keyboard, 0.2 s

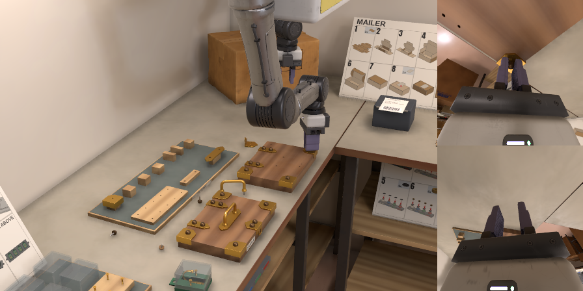R 214 701 1992, 0 100 0, 100 0 5, 30. L 266 801 1690, 1 100 -8, -10 8 99, 11. Base. Camera 1648, 0 43 90, 100 1 0

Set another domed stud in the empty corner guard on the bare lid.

L> f1 w1 x4
